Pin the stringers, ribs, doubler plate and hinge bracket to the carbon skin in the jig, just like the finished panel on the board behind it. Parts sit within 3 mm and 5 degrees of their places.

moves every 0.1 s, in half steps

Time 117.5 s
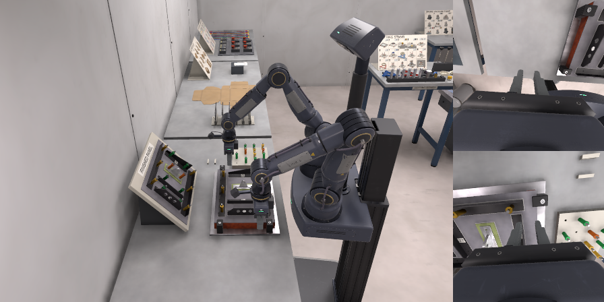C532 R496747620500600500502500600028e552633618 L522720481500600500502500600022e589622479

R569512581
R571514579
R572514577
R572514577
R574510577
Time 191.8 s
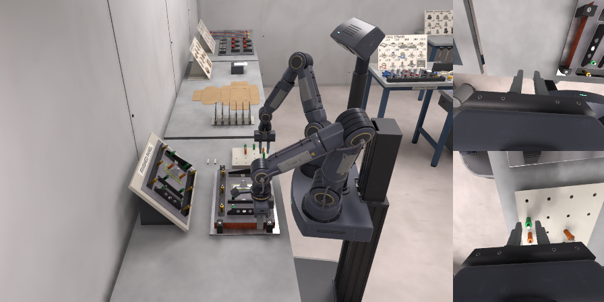C532 R543760659500600500400500502028e583634658 L522720482500600499502501600022e589622479

R502514500
hold
hold
R502498500500502500472
hold
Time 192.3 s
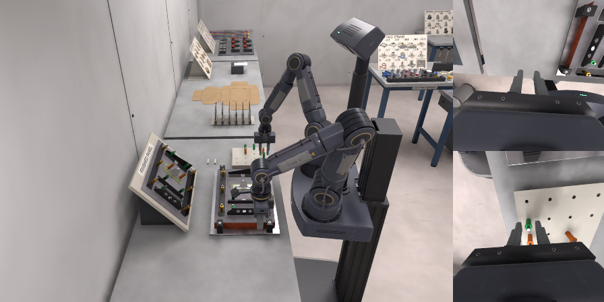C532 R543762659500600500400500502028e581635658 L522720482500600499502501600022e589622479

hold
hold
hold
hold
R502498498
R502488498
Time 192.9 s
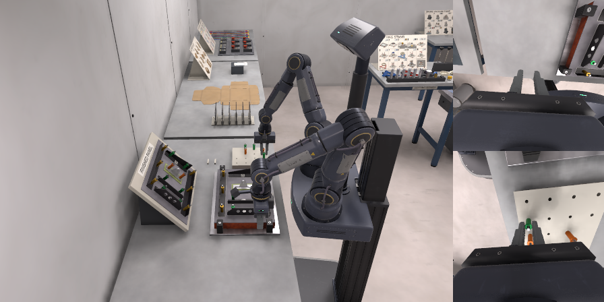C532 R543762659500600500400500503015e581635658 L522720482500600499502501600022e589622479

R500476500
R502464500
R504454498
R502444498
R500442500
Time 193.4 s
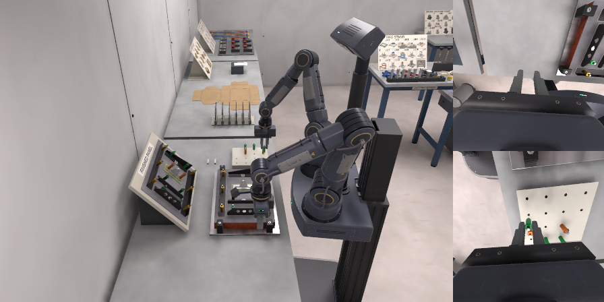C532 R543750659500600500400500503015e589629654 L522720482500600499502501600022e589622479

R500450500
R502468500
R502486500
hold
hold
hold
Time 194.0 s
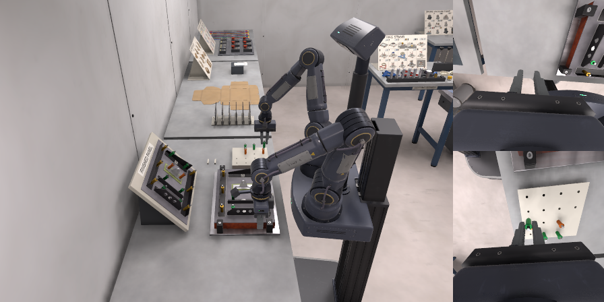C532 R543745659500600500400500503015e594627650 L522720482500600499502501600022e589622479

R502484496
R501466492
R497454473
R494454451
R485468426
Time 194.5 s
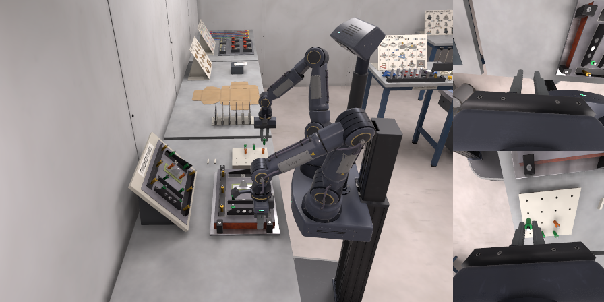C532 R542736654500600500400500503015e599624645 L522720482500600499502501600022e589622479

R477486405
R476498396
R480502397
R482504395
R482504395
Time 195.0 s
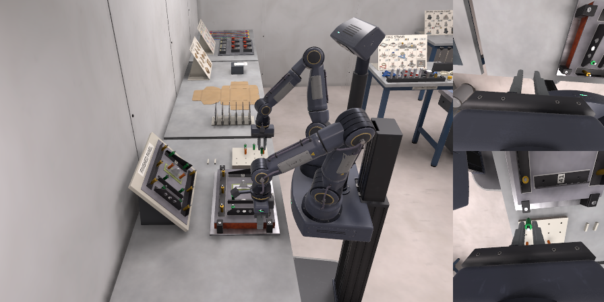C532 R536735627500600501400500503015e592624645 L522720482500600499502501600022e589622479

R480502397
R476502396e428514498
R474502392e419518490
R478504393500500500500
R480504393
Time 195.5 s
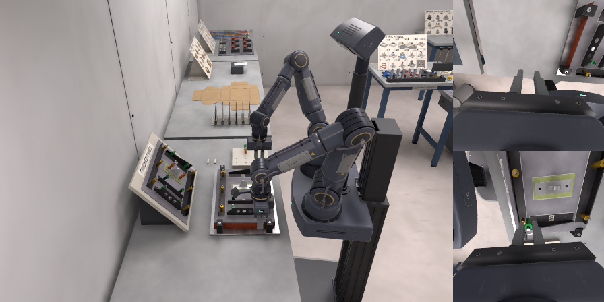C532 R530736598500600501400500503015e572628642 L522720482500600499502501600022e589622479

R480502395
R478500395
R478500397
R479504401
R482510409
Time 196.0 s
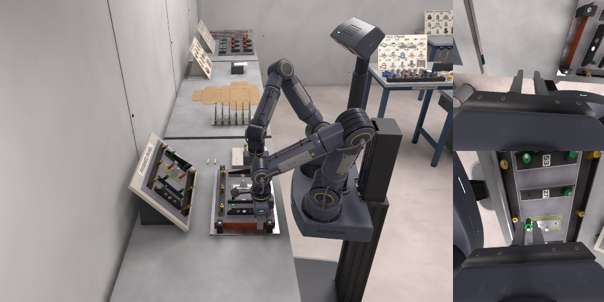C532 R524737573501600501400501503015e554633627 L522720481500600499502501600022e589622479

R489528436
R494542461
R498540484
R502530498
R504516502
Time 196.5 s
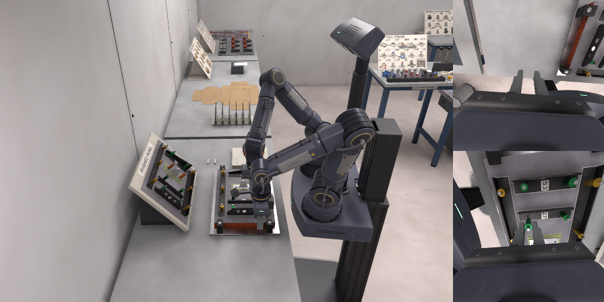C532 R522746560500600501400500503015e545638617 L522720481500600499502501600022e589622479

hold
R502498502
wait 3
R502498504
hold
hold
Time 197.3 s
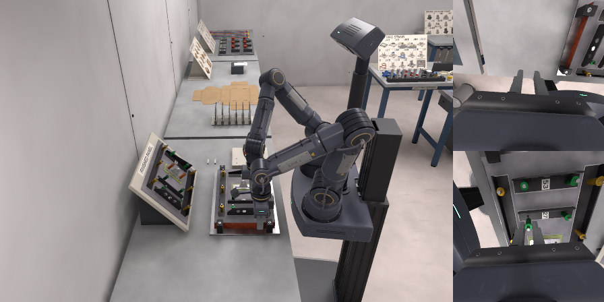C532 R522747561500600501400500503015e545638617 L522720481500600500502500600022e589622479

hold
R502510502
R504520502500498502500
R504522502
R504518502
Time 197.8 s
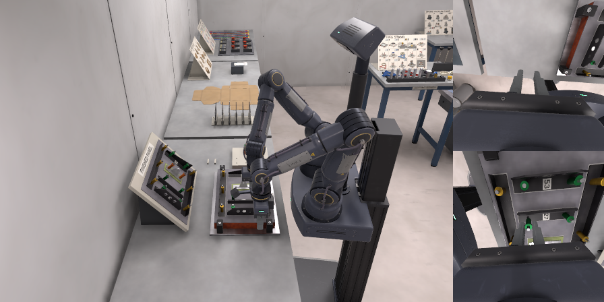C532 R522750561500600501400500502015e544640616 L522720481500600500502500600022e589622479

R504518502
R504520502
R504522502
R504522502
R504518502
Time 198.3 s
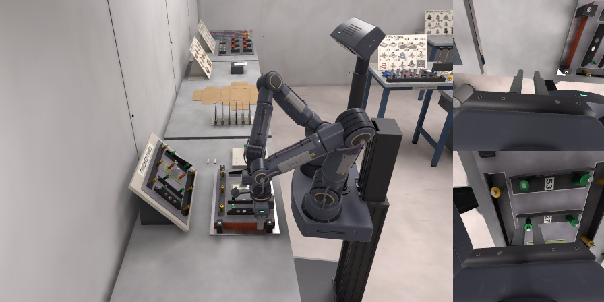C532 R522755561499600500400499502015e542641614 L522720481500600500502500600022e589622479

hold
R502504502
R502500504
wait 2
R504498502500500500500
hold
R504500502500500500514
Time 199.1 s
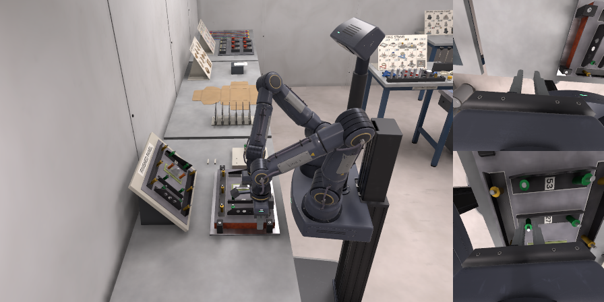C532 R522755561500600500400500502015e542641614 L522720481500600500502500600022e589622479

R502500502500500500509
hold
hold
R502496500
R502480500
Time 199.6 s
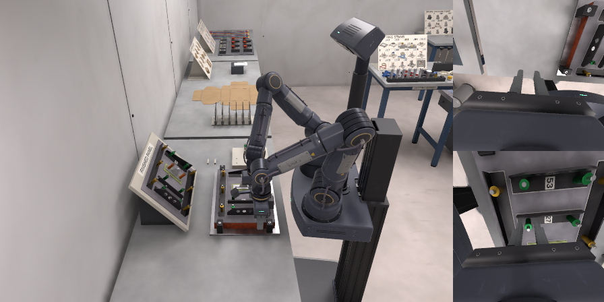C532 R522755561500600500400500502024e542641614 L522720481500600500502500600022e589622479

R502464502
R503458512
R501462526500500500504
R499478556
R498494584
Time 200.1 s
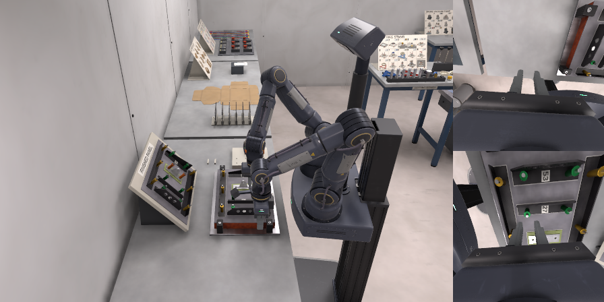C532 R522746567499600500400499502024e548637622 L522720481500600500502500600022e589622479

R500502607
R502502617
R502502617
R500502619
R496502618e547500564
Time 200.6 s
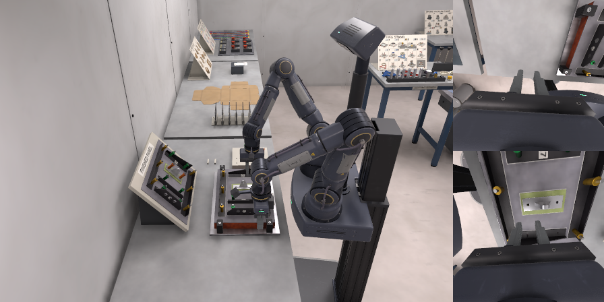C532 R521747597500600500400500502028e559634640 L522720481500600500502500600022e589622479

R496504616
R499504615
R501504615
R500504617
R499506615
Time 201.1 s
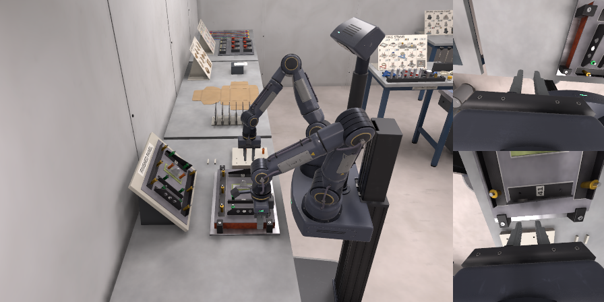C532 R520748628500600500400500502028e571634653 L522720482500600500502500600022e589622479

R496506618
R496504616
R496502616
R497502614
R499502613
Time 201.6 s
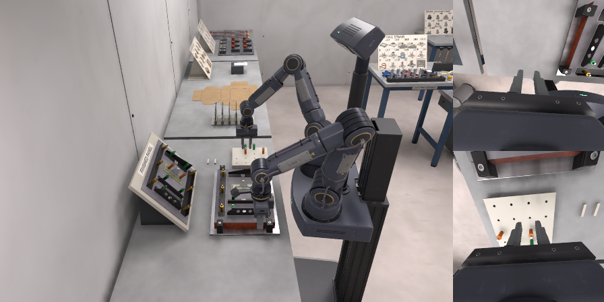C532 R518749659500600500400500502028e577638661 L522720482500600499502501600022e589622479

R501500609
R503504595
R501510575502502500500
R501520546
R500524520
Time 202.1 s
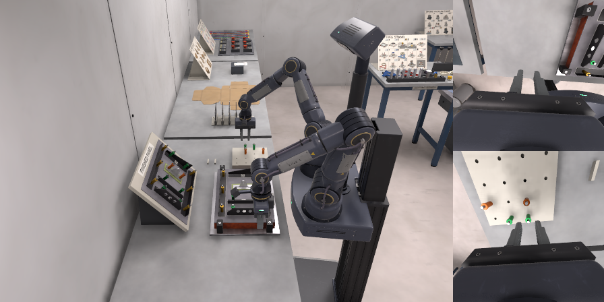C532 R518751681500600500400500502028e578644668 L522720482500600499502501600022e589622479

R502516504
R502504500500500500500
hold
hold
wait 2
R500498496
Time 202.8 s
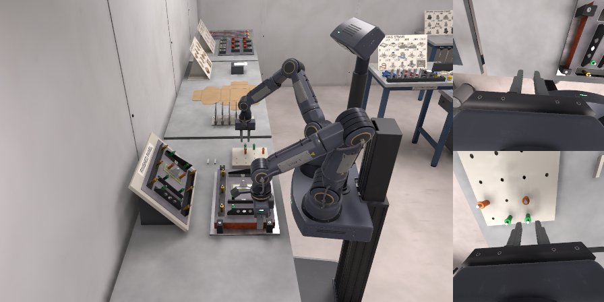C532 R518754683500600500400500502028e577645669 L522720482500600499502501600022e589622479

R501498494
R502498496
hold
hold
R502508500
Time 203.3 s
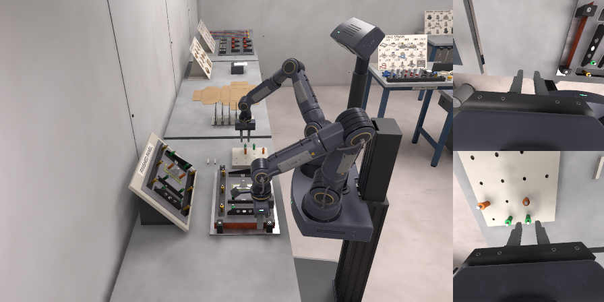C532 R518755682500600500400500502028e577645668 L522720482500600499502501600022e589622479

R502518500
R502526500
R500528500
R502524500
R502516498
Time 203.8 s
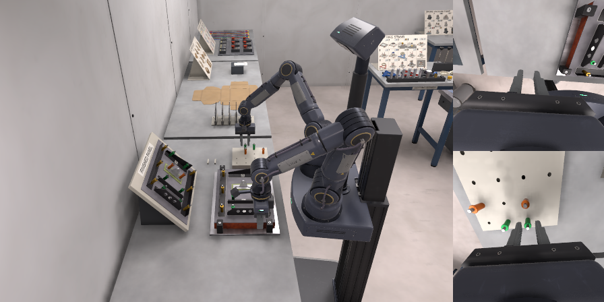C532 R518761682500600500400500502028e574648670 L522720482500600499502501600022e589622479

R502508498
hold
hold
R502498498500500500472
hold
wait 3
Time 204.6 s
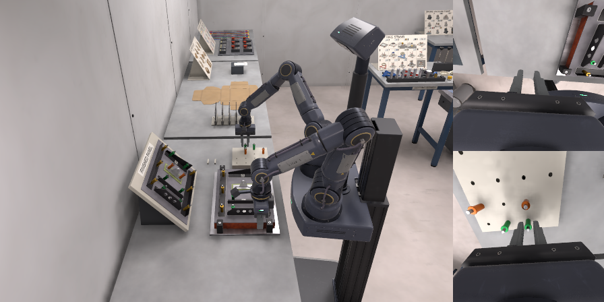C532 R518762682500600500400500502020e574649671 L522720482500600499502501600022e589622479

hold
R502496500
R502488500
R502478500
R502464500
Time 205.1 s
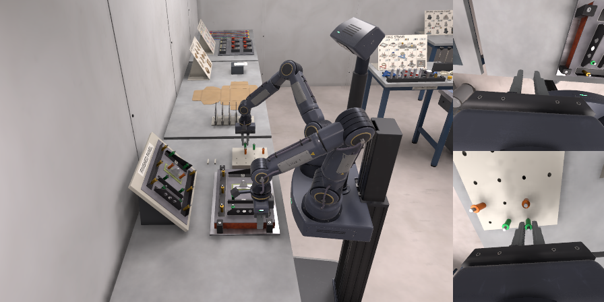C532 R518759682500600500400500502015e575648670 L522720482500600499502501600022e589622479

R502452500
R502442500
R500438500
R502450500
R502468500
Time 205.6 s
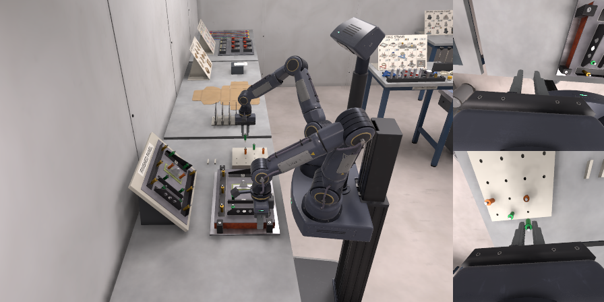C532 R518745683500600500400500502015e580641666 L522720482500600499502501600022e589622479

hold
hold
R502498498
hold
hold
hold
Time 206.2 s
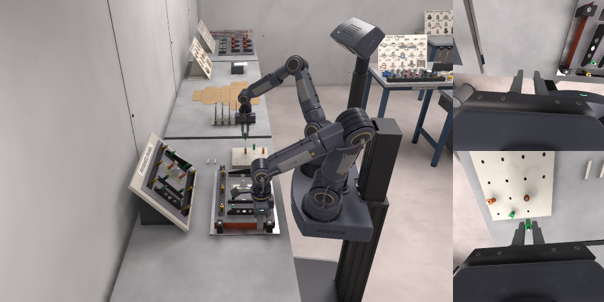C532 R518745683500600500400500502015e580640665 L522720482500600499502501600022e589622479

R498496484
R492494463
R482488431e493492487
R474484408
R474482396
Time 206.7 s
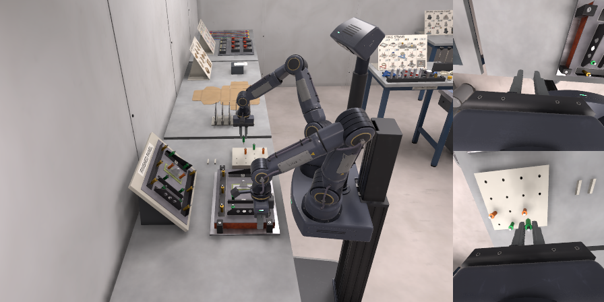C532 R514743669500600500400500502015e579639662 L522720482500600499502501600022e589622479

R472480394
R473478390
R473478390
R473478390
R474478394
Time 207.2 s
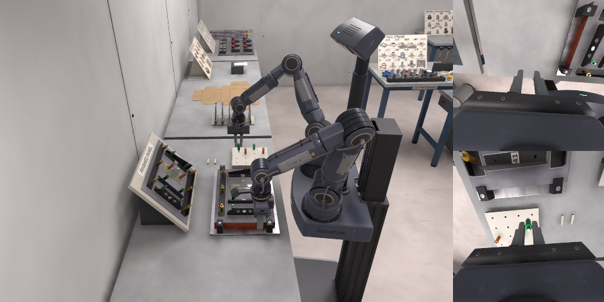C532 R507737640500600501400500502015e572636655 L522720482500600499502501600022e589622479

R476478396
R474480398
R477494405
R482514417
R491540443
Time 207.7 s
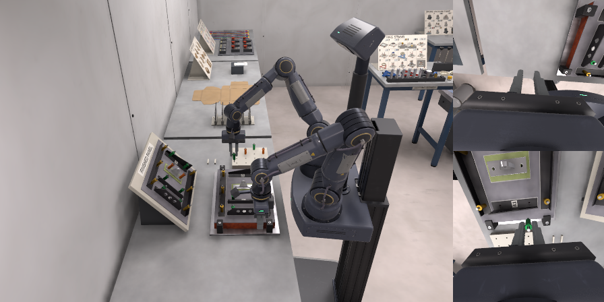C532 R500735615500600501400500502015e561637647 L522720481500600499502501600022e589622479

R494560463
R498554484
R501534494
R504516500
hold
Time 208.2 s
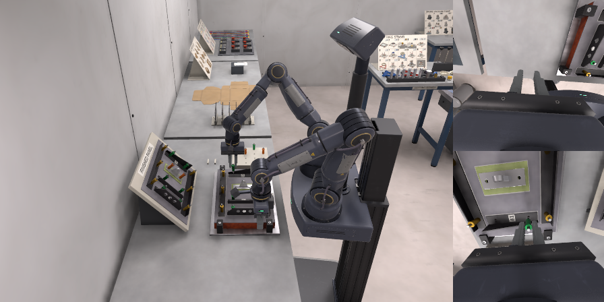C532 R499747609500600500400500502015e553641645 L522720482500600499502501600022e590622479

hold
hold
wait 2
R502498502
hold
R502498502
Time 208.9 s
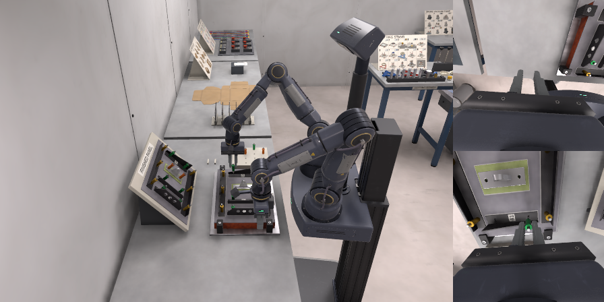C532 R500747610500600500400500502015e553641645 L522720482500600499502501600022e589622479

hold
hold
R502508500
R500516500
R500520500
R502518502
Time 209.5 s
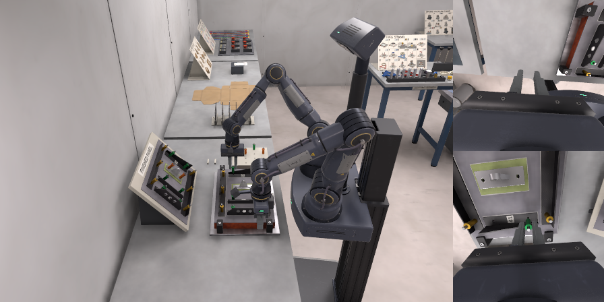C532 R499749610500600500400500502015e551643645 L522720482500600499502501600022e589622479

R502518502e489512505
R502514502e491510505
R502508500e494506503
Re498504500
hold
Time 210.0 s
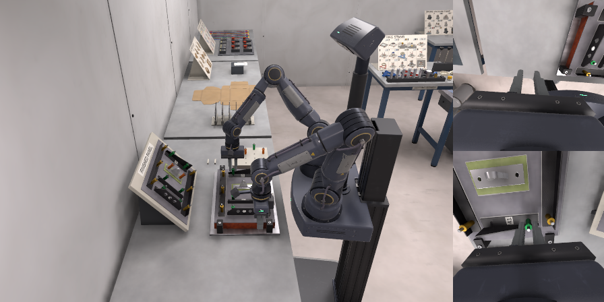C532 R499752610500600500400500502015e550645646 L522720482500600499502501600022e589622479

hold
R502506500
R502512500
R504516500
R504520500
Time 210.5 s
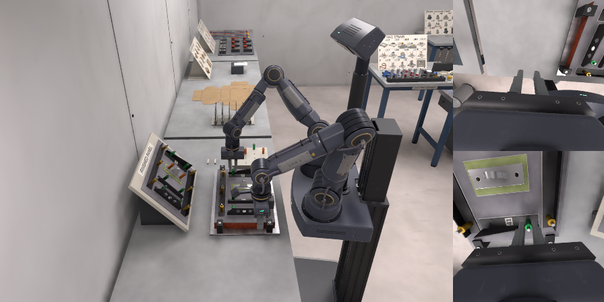C532 R499754610500600500400500502015e549645645 L522720481500600499502501600022e589622479

R504518500500498500500
R504510500
R504504500500500500500
R504500500
hold
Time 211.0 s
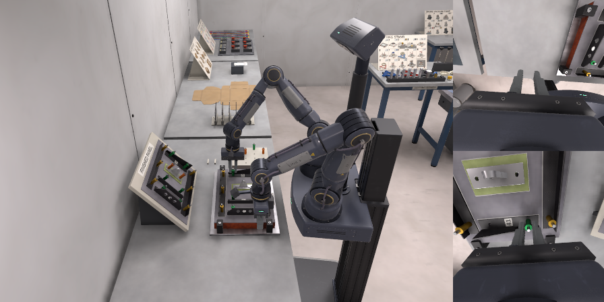C532 R499755610500600500400500502015e549645645 L522720481500600499502501600022e589622479

hold
R504498500500500500514
R504498500500500500509
hold
hold
hold
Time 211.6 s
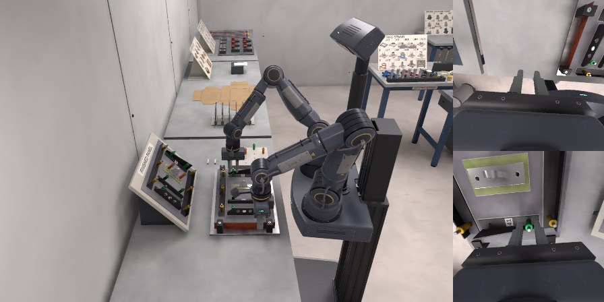C532 R500755610499600500400499502024e549645645 L522720482500600499502501600022e590623479

hold
R502492500
R502478500
R504466504
R507462509
R513470526500500500504
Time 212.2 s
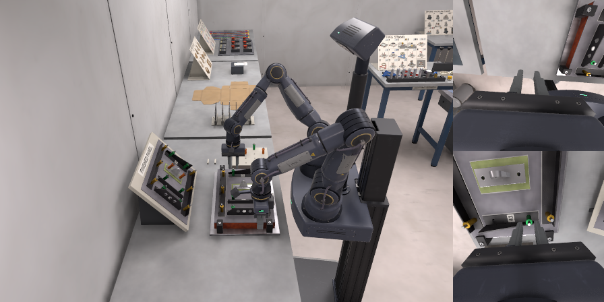C532 R500750611499600500400499502024e553642646 L522720481500600499502501600022e590622479

R522488549
R530502572
R538510589
R543512594
R545512594
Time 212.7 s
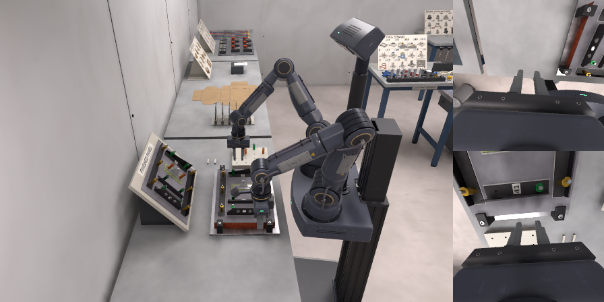C532 R508749630499600500400499502028e564639654 L522720482500600500502500600022e590622479

R545510594
R547510598
R545510596
R544510592
R545512596
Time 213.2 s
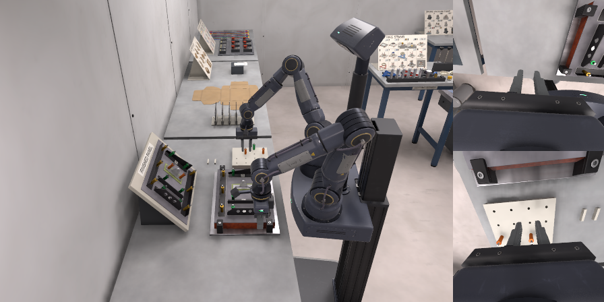C532 R518752653500600500400500502028e576638661 L522720482500600500502500600022e589622479

R543512594
R544512592e531512528
R542512587
R532508568
R521504545
